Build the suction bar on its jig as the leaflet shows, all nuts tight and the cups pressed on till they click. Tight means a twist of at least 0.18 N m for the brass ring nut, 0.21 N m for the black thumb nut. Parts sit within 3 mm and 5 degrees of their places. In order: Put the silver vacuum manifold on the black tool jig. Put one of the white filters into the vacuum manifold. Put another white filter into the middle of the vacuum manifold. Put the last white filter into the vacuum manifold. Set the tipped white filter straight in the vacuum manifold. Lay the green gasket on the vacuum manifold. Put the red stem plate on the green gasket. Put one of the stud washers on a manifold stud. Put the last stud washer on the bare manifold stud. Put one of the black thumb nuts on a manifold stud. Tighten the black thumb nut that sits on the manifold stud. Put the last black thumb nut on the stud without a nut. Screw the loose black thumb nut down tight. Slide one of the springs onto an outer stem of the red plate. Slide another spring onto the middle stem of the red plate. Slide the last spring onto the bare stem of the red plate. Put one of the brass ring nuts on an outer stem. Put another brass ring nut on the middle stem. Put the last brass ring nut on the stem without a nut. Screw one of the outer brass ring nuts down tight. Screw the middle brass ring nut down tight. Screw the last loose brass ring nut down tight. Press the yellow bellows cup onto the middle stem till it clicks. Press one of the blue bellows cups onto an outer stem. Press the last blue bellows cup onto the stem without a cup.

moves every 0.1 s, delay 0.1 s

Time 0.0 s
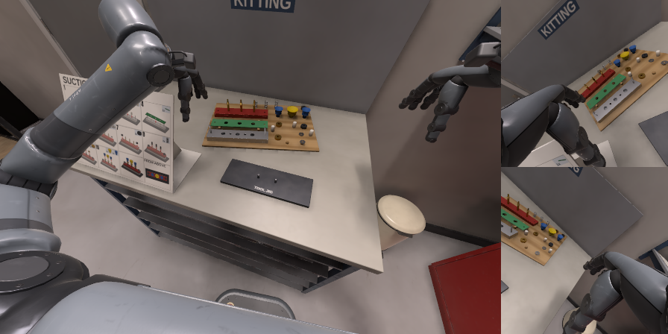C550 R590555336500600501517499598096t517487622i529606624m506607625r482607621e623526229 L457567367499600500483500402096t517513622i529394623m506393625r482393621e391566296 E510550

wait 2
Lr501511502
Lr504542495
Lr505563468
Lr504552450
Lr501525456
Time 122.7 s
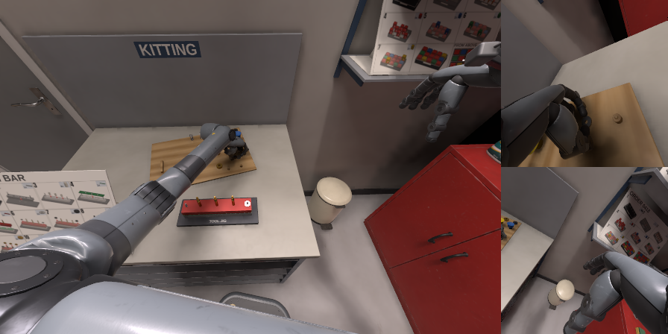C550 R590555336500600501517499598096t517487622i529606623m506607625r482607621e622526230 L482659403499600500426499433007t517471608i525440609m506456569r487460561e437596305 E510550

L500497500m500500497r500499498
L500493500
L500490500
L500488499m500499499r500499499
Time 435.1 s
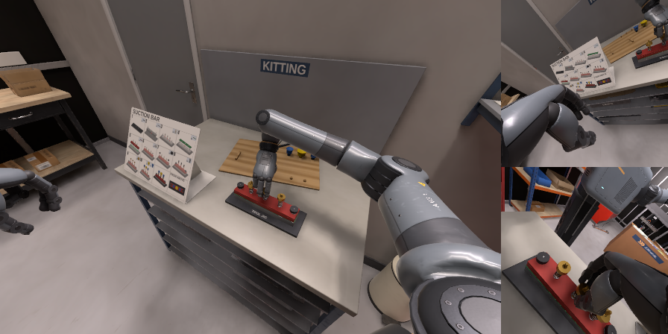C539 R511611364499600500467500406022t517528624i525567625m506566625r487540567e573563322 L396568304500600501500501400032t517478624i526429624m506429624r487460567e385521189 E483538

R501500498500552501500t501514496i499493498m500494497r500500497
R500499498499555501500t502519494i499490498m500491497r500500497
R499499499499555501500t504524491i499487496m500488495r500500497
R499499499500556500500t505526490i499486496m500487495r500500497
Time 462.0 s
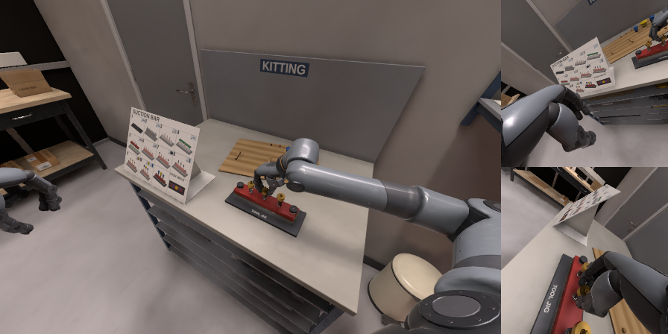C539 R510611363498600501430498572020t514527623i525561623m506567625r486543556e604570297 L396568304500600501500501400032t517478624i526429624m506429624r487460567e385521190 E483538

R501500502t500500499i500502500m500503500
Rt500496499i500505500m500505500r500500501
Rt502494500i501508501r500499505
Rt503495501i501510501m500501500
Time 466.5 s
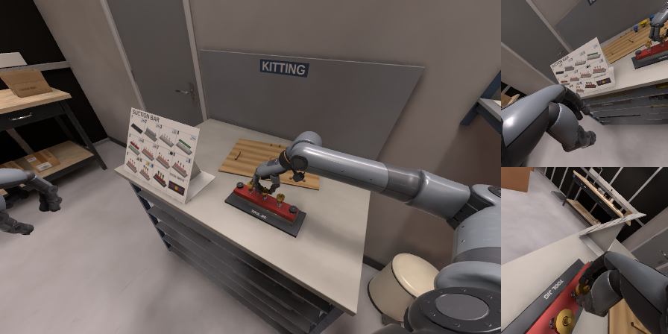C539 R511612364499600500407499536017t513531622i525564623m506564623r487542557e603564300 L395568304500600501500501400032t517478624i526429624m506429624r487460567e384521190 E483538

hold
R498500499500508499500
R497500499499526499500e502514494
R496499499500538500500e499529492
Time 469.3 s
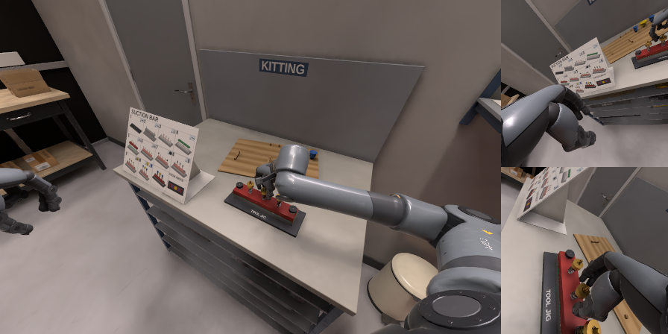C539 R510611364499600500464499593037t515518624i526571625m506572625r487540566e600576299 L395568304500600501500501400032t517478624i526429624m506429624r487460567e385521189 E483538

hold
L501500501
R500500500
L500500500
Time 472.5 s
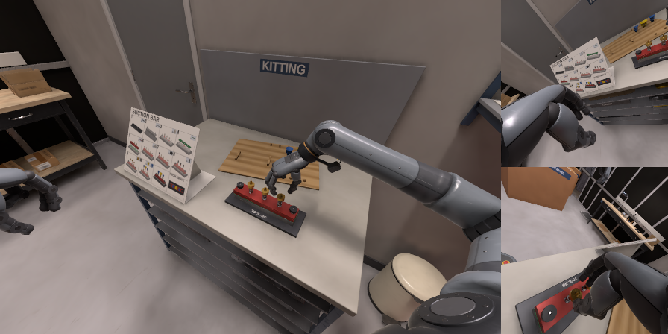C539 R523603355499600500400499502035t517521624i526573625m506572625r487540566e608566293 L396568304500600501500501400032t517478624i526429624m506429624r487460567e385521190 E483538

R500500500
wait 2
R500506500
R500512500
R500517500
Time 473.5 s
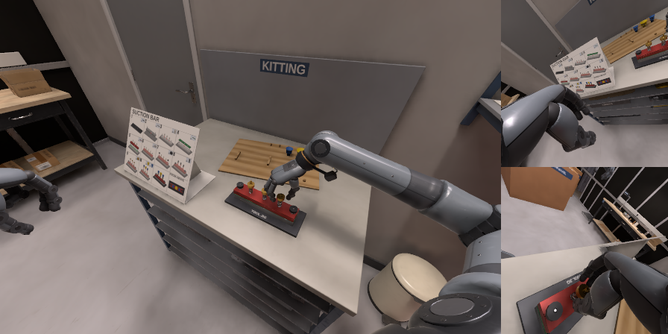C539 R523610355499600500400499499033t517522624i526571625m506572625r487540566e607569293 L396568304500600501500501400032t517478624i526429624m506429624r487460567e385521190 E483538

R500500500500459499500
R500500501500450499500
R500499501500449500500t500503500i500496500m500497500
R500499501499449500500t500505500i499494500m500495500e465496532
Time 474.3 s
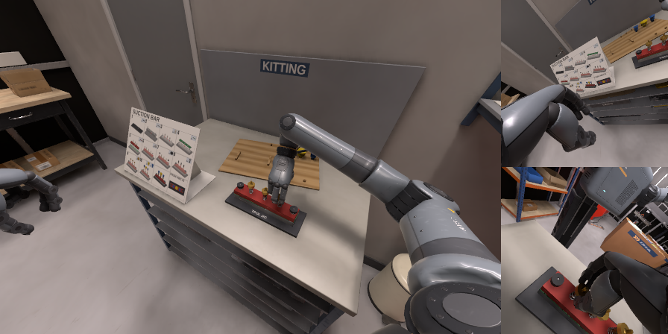C539 R523611356499600500458500409022t517526624i525566625m506565625r487540566e586573313 L396569304500600501500501400032t517478624i526429624m506429624r487460567e385521189 E483538

R501500499500543500500t501518495i499489497m500493497r500500497
R500500499500552500500t503519495i499490497m500493497e538494470
R500500498500554500500t504520494i499488496m500492497r500500497
R499500498500553501500t505520494i499487496m500491497r500500497
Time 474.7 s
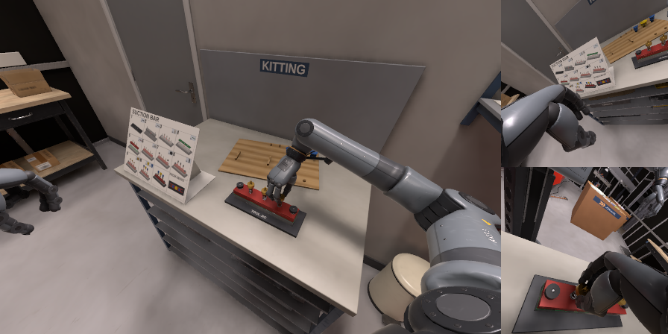C539 R523610356500600500413500452018t515529623i525564625m506563624r487540564e596572305 L395568304500600501500501400032t517478624i526429624m506429624r487460567e384521189 E483538

R499500498500553501500t505519494i499488496m500492497
R500500499500551500500t504517495i499489497m500494498r500500497e527472469
R500500499501548500500t504514496i499491497m500495498r500500497
R499500498501546501500t503512497i499491498m500496499e513484480
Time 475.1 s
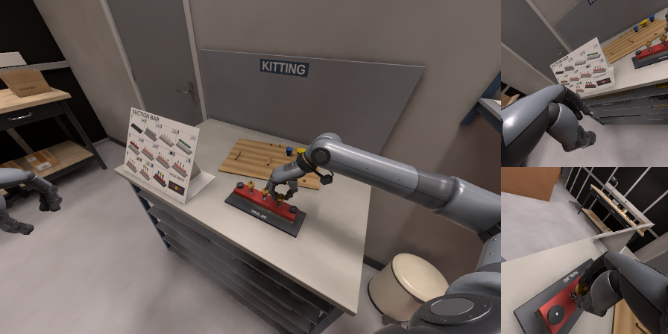C539 R523611356501600500404501526018t516529623i525565625m506563624r487540560e610563291 L395568304500600501500501400032t517478624i526429624m506429624r487460567e385522190 E483538

R497500498500545501500t503511497i499492498r500501498e506517485
R497500499500547501500m500496499e497541492
R498499500501551500500t504511498m500497499r500501499
R498499500501553500500t504510498i499493498r500501499
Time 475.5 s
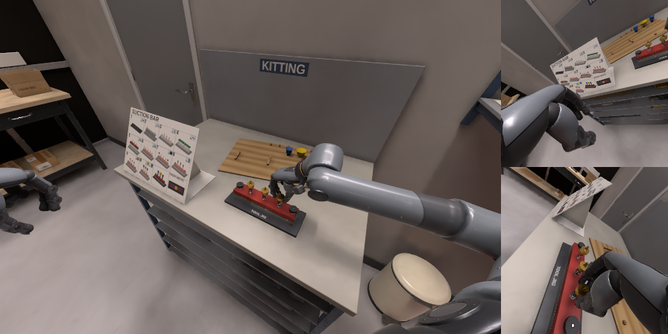C539 R523611356499600500443500582019t516528623i525564625m506563624r487541558e612567285 L395568304500600501500501400032t517478624i526429624m506429624r487460567e384521189 E483538

R497499500501554500500r500501499
R497499500501554500500t502506499i500496499m500499500 L499500499
R497499501500553500500t500501500i500499500m500499500r500499501
R497498501500542499500t500499500i500501500m500501500r500499501
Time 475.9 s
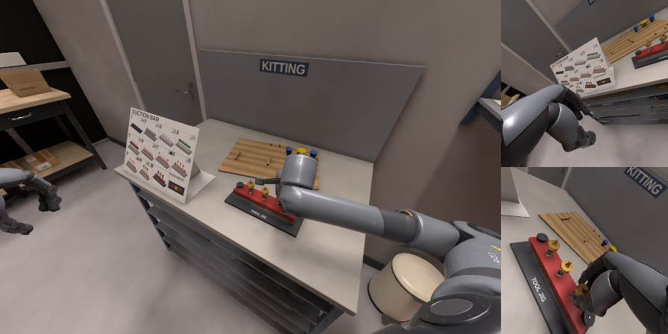C539 R523611356498600500529500596020t516527624i525564625m506563624r487542557e597585296 L395568304500600501500501400032t517478624i526429624m506429624r487460567e385521189 E483538

R497499501501520499500i500502500m500502500
R499500500500494499500t501499500i500503500m500502500
R501500499500468500500t500498500i500503500m500502500
R502500498500452500500t500495500i501506500m500505500r500500503 L502499500
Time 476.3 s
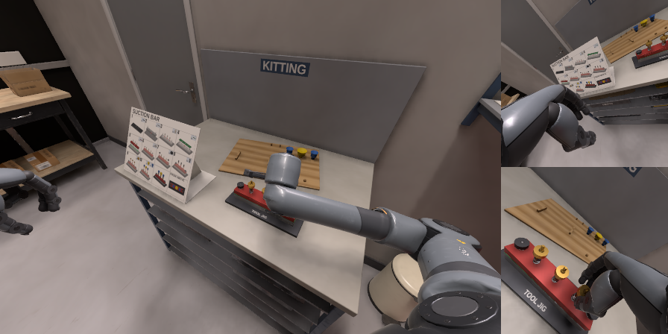C539 R523611356499600500525500597025t517525624i525567625m506567625r487541558e598584296 L396568304500600501500501400032t517478624i526429624m506429624r487460567e385521189 E483538

R502500498500447500500t500495500i500504500m500505500r500499506
R501500498500446501500t500498500
R500500499500445501500m500501500r500500505
R500499499500447501500t500501500r500500503
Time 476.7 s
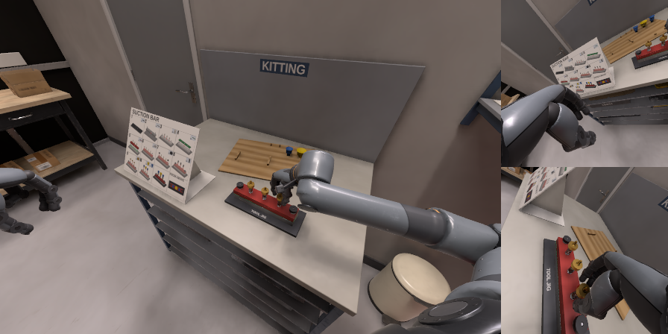C539 R523611356500600500456500590033t517521624i526571625m506571625r487540563e609575287 L395568304500600501500501400032t517478624i526429624m506429624r487460567e385521190 E483538

R501499500500450501500t500501500r500500503
R502499501500451501500
R501499501500450501500
R500499500500448501500
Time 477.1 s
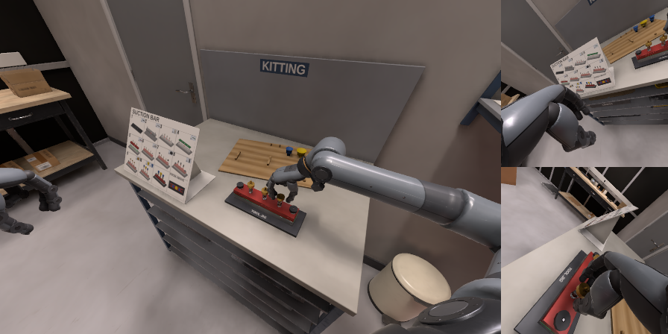C539 R523611356501600501406500535032t517522624i526571625m506571625r487540567e612565287 L396568304500600501500501400032t517478624i526429624m506429624r487460567e385521190 E483538

R499499500499447501500
R500499500499446500500
R500499500499446500500
R500499500499446500500t500504500i500495500m500496500
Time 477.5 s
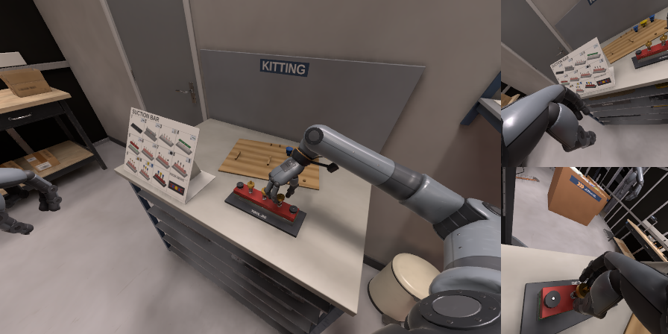C539 R524611356500600501409500458032t517522624i526571625m506571625r487540567e602572299 L396568304500600501500501400032t517478624i526429624m506429624r487460567e385521189 E483538

R500499500500445499500t500506500i499493500m500495500e462499533
R500499501500451499500m500495500
R500499501499472499500t500502500i500498500m500498500
R500500500499498499500t501508498i500494498m500496498r500500499
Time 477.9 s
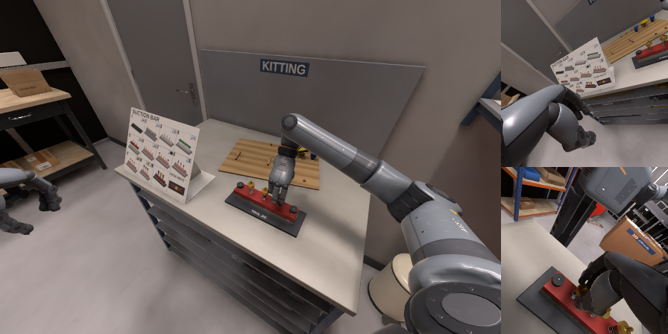C539 R524611356499600500461500408023t517527624i525566625m506566625r487540567e585573313 L396568304500600501500501400032t517478624i526429624m506429624r487460567e385521189 E483538

R500500499500525499500t502518495i499490497m500492497r500500497e517498489
R500500498500545500500t502521493i499488496m500491496
R500500498500553501500t502519494r500500497
R499500498500554500500m500492497r500500497
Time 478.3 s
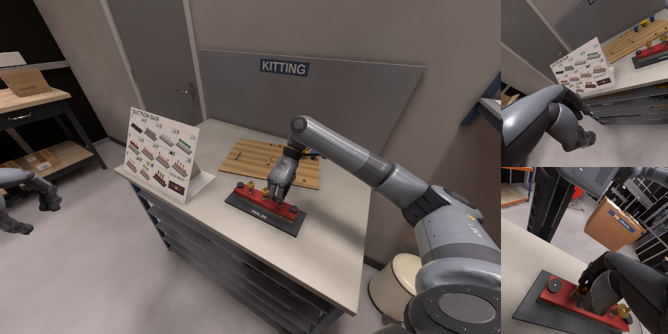C539 R523611356500600501425500434019t516529623i525564625m506564624r487540564e592572308 L395568304500600501500501400032t517478624i526429624m506429624r487460567e385521189 E483538

R499500499500554500500t503518495r500500497e537483464
R499500499500554501500t503517495i499490497m500493498r500500497
R499500499500551501500t503516495r500500497
R499500500500548500500t503515496i499491498m500494498
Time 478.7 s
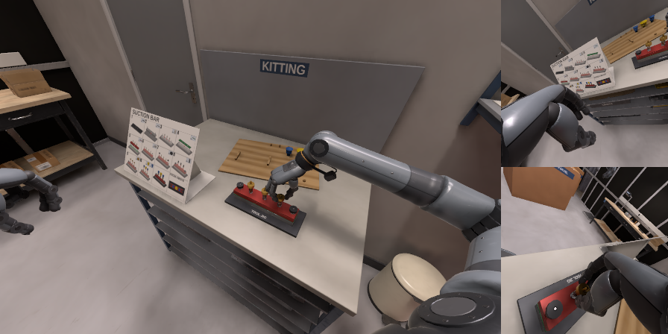C539 R523611356500600500400500509019t516529623i525564624m506565624r487540560e607566294 L396568304500600501500501400032t517478624i526429624m506429624r487460567e385521190 E483538

R498500500500546500500t503514496i499492498r500501498e512488482
R498500500501545501500r500501498e505521484
R498500500501547501500t503513497m500495499e496542491
R499500501501551500500t503513497i499494498r500501499
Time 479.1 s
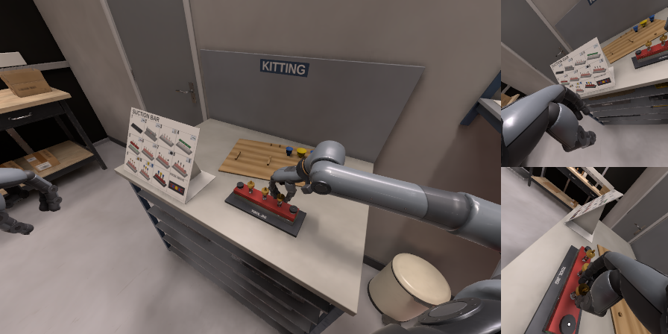C539 R523611356500600500429500570019t516528623i525564625m506564624r487541558e613564285 L396568304500600501500501400032t517478624i526429624m506429624r487460567e385522190 E483538

R498500501501554500500t503512497
R498499501500555500500t503511497m500496498r500502499
R499499502500555500500t501506498i500497499m500498499r500501500
R500499502500555499500t499500500i500500501m500499500r500499500
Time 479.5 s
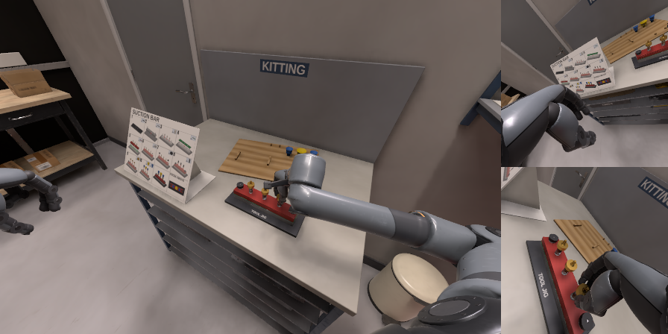C539 R523611356498600500502500600019t517528623i525563624m506564624r486543557e606579290 L396568304500600501500501400032t517478624i526429624m506429624r487460567e385521190 E483538

R500498501500544498500t499499500i500502500m500501500
R499499500500522498500t500499500i500503500m500502500
Rt500498500i500504500m500502500
Rt500497500i500504500m500503500
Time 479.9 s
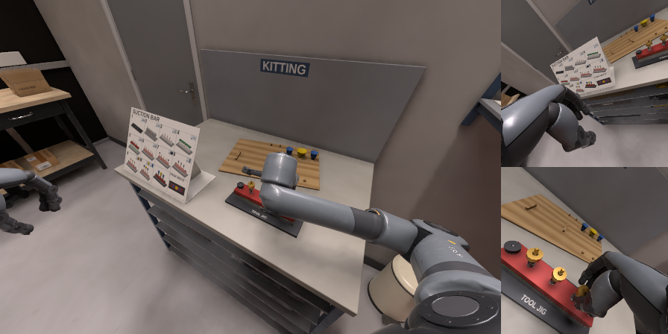C539 R523611356499600501550500587023t516526623i525565625m506567624r487541557e592589299 L396568304500600501500501400032t517478624i526429624m506429624r487460567e385521189 E483538

Rt500496500i501505500m500505500r500499503
Rt501498500m500504500r500499505
Rm500502500r500500507
R500500500500499500500r500499506
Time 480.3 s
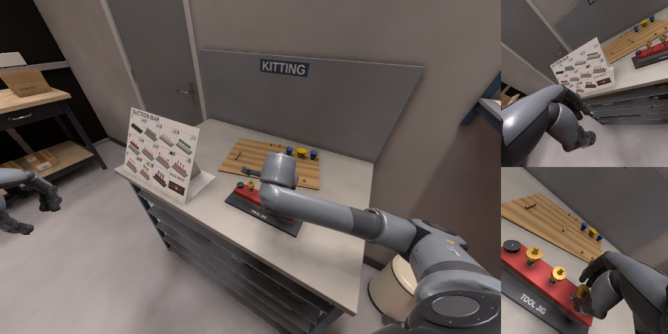C539 R523611356499600500550500587031t516523623i526570625m506571625r487540560e591589300 L396568304500600501500501400032t517478624i526429624m506429624r487460567e385521189 E483538

R501501500500497500500r500500505
R501501499500487500500
R501501499500467500500
R501501499500452500500
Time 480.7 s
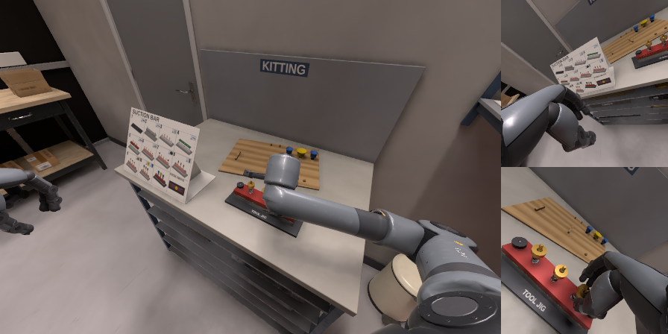C539 R523611356500600500527500596032t517523623i526571625m506571625r487540566e598586296 L396568304500600501500501400032t517478624i526429624m506429624r487460567e385521189 E483538

R501500498500447501500
R501499498500446501500e533465472
R500499499500446501500
R500500500500447501500
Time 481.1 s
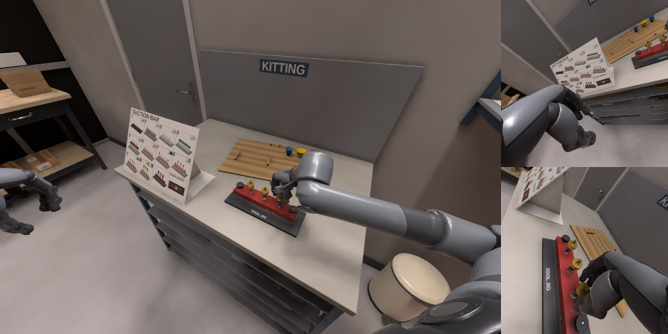C539 R523611356500600500458500591032t517523623i526571625m506571625r487540566e609576287 L395568304500600501500501400032t517478624i526429624m506429624r487460567e384521190 E483538

R500500500500449501500
R501499501500451501500
R502498501500450501500e489507517
R501499500500449501500
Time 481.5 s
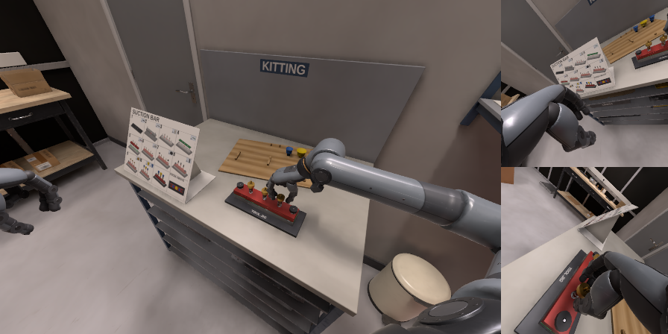C539 R523611356501600501407500537032t517523623i526571625m506571625r487540566e612565286 L396568304500600501500501400032t517478624i526429624m506429624r487460567e385521190 E483538

R500500500499447501500
R500499500499446500500
R500499501499446500500
R500499501499445500500t500503500i500497500m500497500
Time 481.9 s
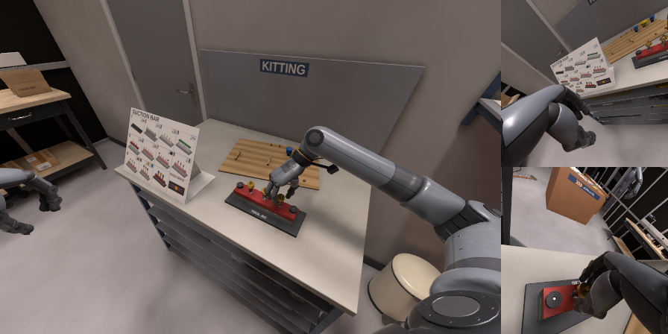C539 R524611355499600501408500460032t517523623i526571625m506571625r487540566e602573298 L395568304500600501500501400032t517478624i526429624m506429624r487460567e385521189 E483538

R500499500500445499500t500505500i500495500m500495500e463497534
R500499500500451499500m500495500
R500499500499473499500t500504500i500495500m500495500
R500499500499498499500t500499500i500499500m500499500
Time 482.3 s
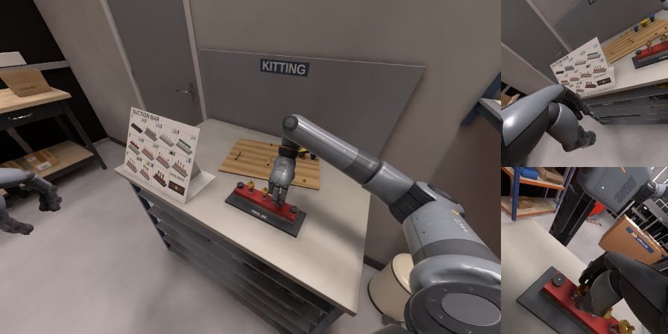C539 R524611356499600501458500409023t517527623i525566625m506567625r487540566e587573311 L396568304500600501500501400032t517478624i526429624m506429624r487460567e385521189 E483538

R501500499500525500500t501510498i500495499m500495498r500500499
R501500499500544500500t502522493i499490497m500490496r500500497
R500500499500552500500t503528489i499487495m500487494e537493471
R499500499500553500500t503524491i499488496r500500497
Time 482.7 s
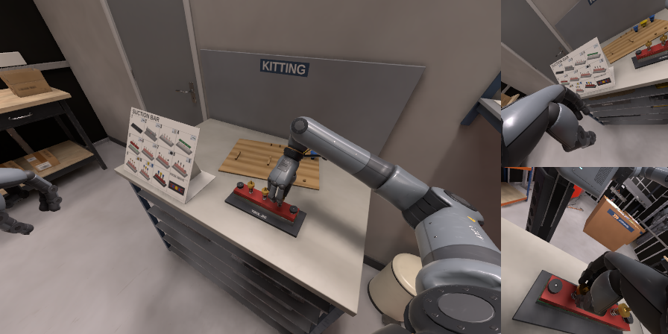C539 R524611356500600501424500435018t516530623i525564624m506566624r487540565e592573308 L396568304500600501500501400032t517478624i526429624m506429624r487460567e385521189 E483538

R499499499500554500500t503522492i499487496m500487495r500500497
R499499499500553501500t503521493i499488496
R500500500500551501500t503519494i499489497m500488496r500500497
R499500501500549500500t503516495i499491497m500491497r500500497
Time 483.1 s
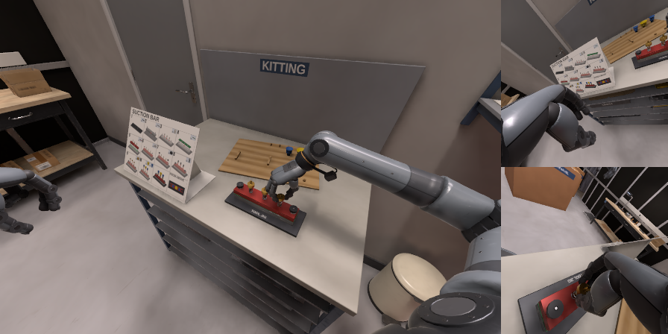C539 R523611355500600500400500509017t516530623i525564624m506565624r487540561e607567294 L396568304500600501500501400032t517478624i526429624m506429624r487460567e385521190 E483538

R499500500501548500500t502514496i499492498e512491480
R498500500501546501500t502513496i499493498m500493497r500501498e505523483
R499500500501547501500t501512497r500501498e496540491
R499499501500551500500t502512497m500493498
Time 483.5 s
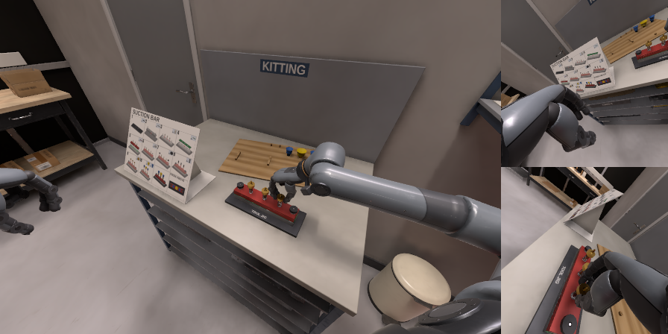C539 R523611356500600500430500571018t517529623i525564624m506565624r487541558e613565285 L396568304500600501500501400032t517478624i526429624m506429624r487460567e385521190 E483538

R499499501500554500500r500501499
R500499502501554500500
R500499502501553499500t501506499i500497500m500497499
R500499502500553499500t500501500i500501500m500500499r500499500
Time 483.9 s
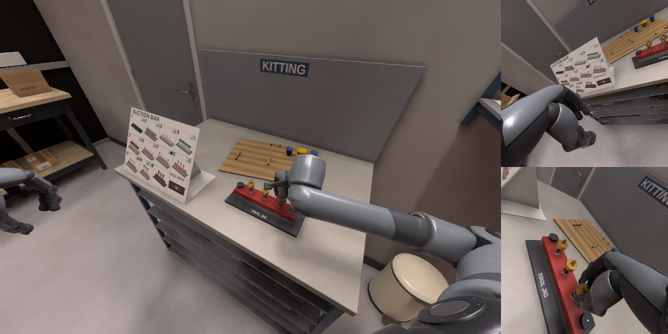C539 R523611356498600500502500600019t517529623i525564624m506564625r487542557e606580289 L396568304500600501500501400032t517478624i526429624m506429624r487460567e385521190 E483538

R500499501500538499500t499500500m500502500
Rt500500499i500502500m500502500
R500500499500488499500t501500499i500503500m500503500
R501501499499464499500t501498500i500504500m500503500
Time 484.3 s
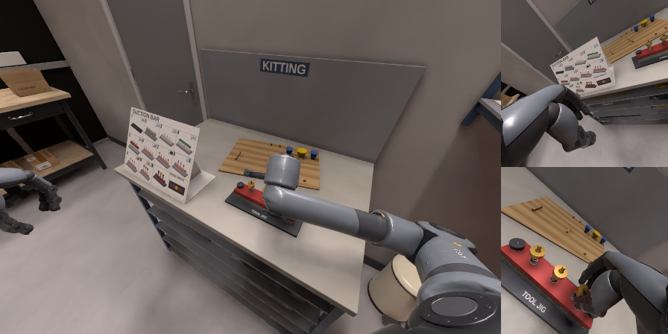C539 R523611356499600501542500591023t516526623i525565625m506567625r487541557e593589298 L396568304500600501500501400032t517478624i526429624m506429624r487460567e385521189 E483538

R501500498499451499500t500497500i500504500m500504500
R501500498500447500500t500496500
R500500499500447501500t500498500r500500502
R500500499500446501500i500501500r500499505
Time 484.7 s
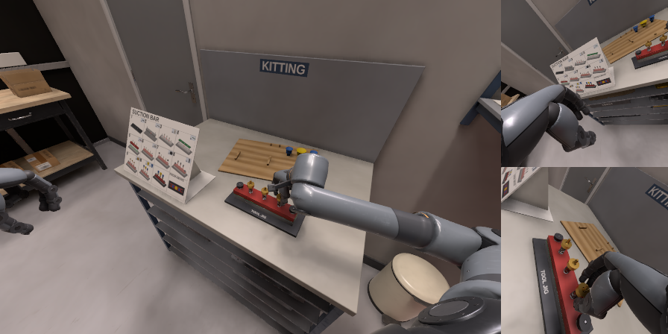C539 R523611356500600500472500596030t517523623i526570625m506571625r487541557e606579288 L395568304500600501500501400032t517478624i526429624m506429624r487460567e384521190 E483538

R500500499500447501500i500501500r500500507
R501500500500449501500r500499506
R501499501500449501500i500501500r500500505 L500500500
R501499501500448501500
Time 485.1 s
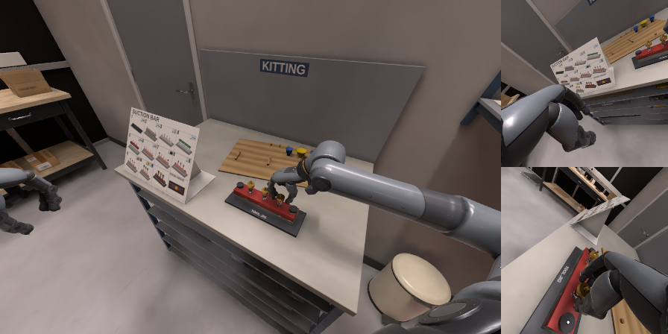C539 R523612355501600500413500549031t517522623i526571625m506571625r487540564e612567285 L396568304500600501500501400032t517478624i526429624m506429624r487460567e385521190 E483538

R500499500500447501500
R500499500499447501500
R500499500499446500500
R499499500500446500500
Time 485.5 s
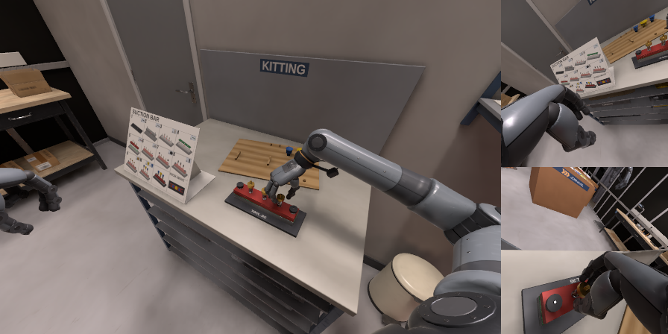C539 R524611356500600501404500473032t517523623i526571625m506571625r487540566e604572296 L395568304500600501500501400032t517478624i526429624m506429624r487460567e385521189 E483538

R499498500500446500500t500505500i500495500m500495500
R500498500499446500500e463497532
R500499500499459500500i500495500m500495500
R499499500t500504500i500496500m500499500
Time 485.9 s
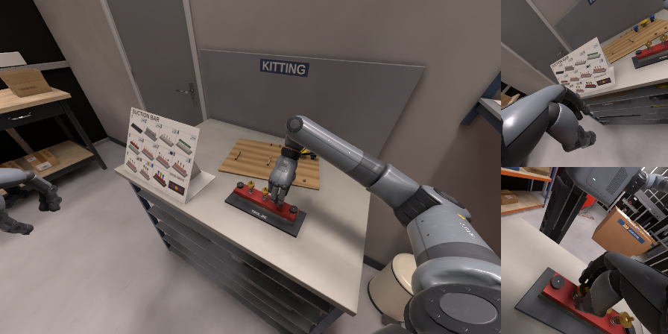C539 R524611356499600501450500414024t517527623i525567625m506567625r487540566e589574310 L396568304500600501500501400032t517478624i526429624m506429624r487460567e385521189 E483538

R500500499500509499500t500505499i500497499m500497499
R501500499500533499500t501516495i499492497m500492496r500500497
R500500498500548500500t503523492i499489496m500489495
R499500498500553501500i499488497m500489496r500500497e539492467
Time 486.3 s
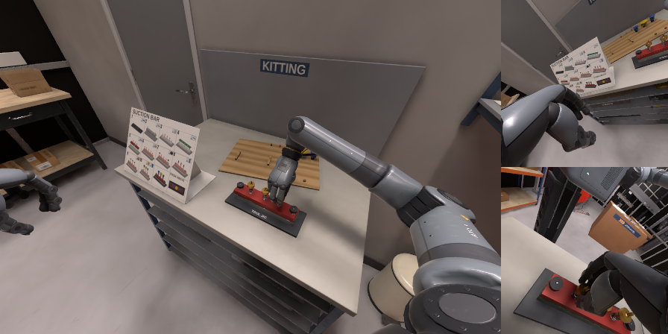C539 R524612356500600501430501428019t516529623i525565624m506565624r487540565e590574309 L396568304500600501500501400032t517478624i526429624m506429624r487460567e385521189 E483538

R499499499500553501500t504524491i499487496m500488495r500500497
R499499499500553501500t504525490i499486496m500487495r500500497
R499499499500553501500t504524491m500488495r500500497
R499499500500551500500t504521492i499488496m500489496r500500497
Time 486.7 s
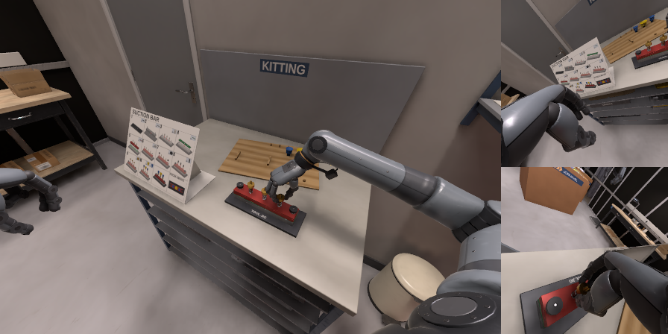C539 R524611356500600500400500500018t516531623i525565624m506565624r487540561e606569295 L396568304500600501500501400032t517478624i526429624m506429624r487460567e385521190 E483538

R498500500500548500500t503518494i499489497m500490497e516484478
R497500500501547501500t503517495i499490497m500492497r500501498e507514482
R498499500501548501500t502516495r500501498e498538487
R499499501501551500500i499492497m500493497
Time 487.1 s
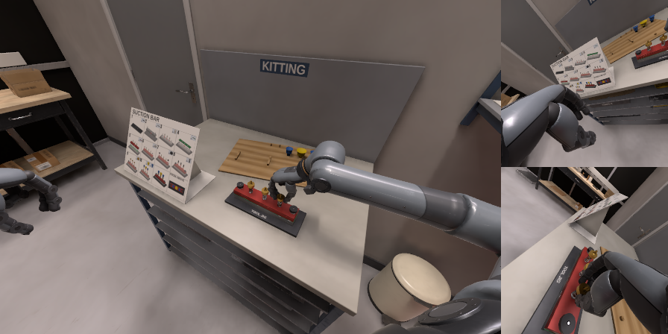C539 R523611356500600500425500567018t517529623i525565624m506564624r487541558e613565285 L396568304500600501500501400032t517478624i526429624m506429624r487460567e385521190 E483538

R499499501501553500500t502515496i499492498m500494498r500501499
R499498501501553500500t502514496
R499498502500553500500t502511497i500494498m500496498
R500499502500554499500t501503499i500498499m500498499
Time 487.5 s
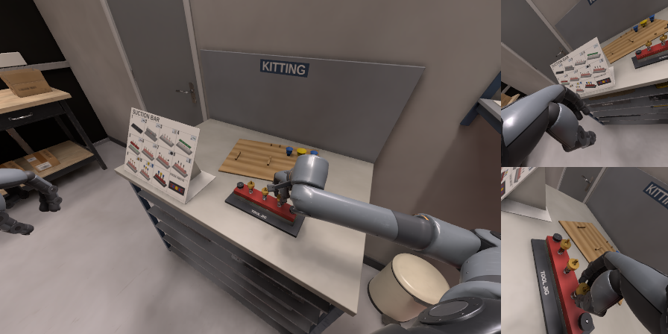C539 R523612356499600500495500600019t517529623i525565624m506564624r487542557e607580288 L396568304500600501500501400032t517478624i526429624m506429624r487460567e385521190 E483538

R500498502500548499500t500501500i500501500m500500499r500499500
R499498501500528499500t500500499m500501500
Rt500500499i500503500m500503500
Rt501500499i500503500m500503500
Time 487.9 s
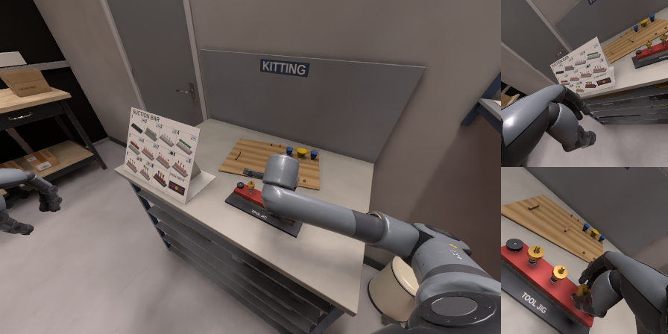C539 R523611356498600501548500588023t516526623i525566624m506565624r487541557e592590298 L396568304500600501500501400032t517478624i526429624m506429624r487460567e385521189 E483538

Rt501498500i500504500m500504500
Ri500502500
R500500500
Rt500499500r500500501
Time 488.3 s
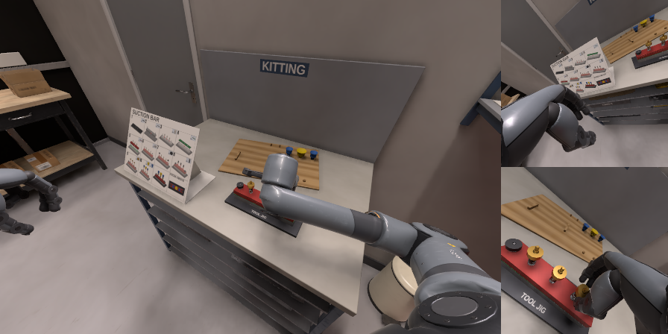C539 R523611356499600500548500588028t517524623i526569624m506569624r487541557e591590298 L396568304500600501500501400032t517478624i526429624m506429624r487460567e385521189 E483538

R500500500500498500500i500501500m500501500r500499505
R500501500500492500500m500501501
R501501499500474500500t500499501r500499506
R501500499500457500500r500500505
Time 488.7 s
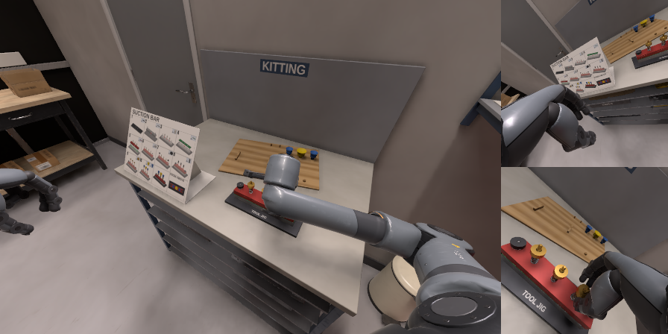C539 R523612356499600500538500592030t517524623i526570624m506571624r487540561e593590298 L396568304500600501500501400032t517478624i526429624m506429624r487460567e385521189 E483538

R501500498500449500500r500500504
R500500498500447501500e535467472
R500500499500447501500r500500501
R500499499500447501500r500500501
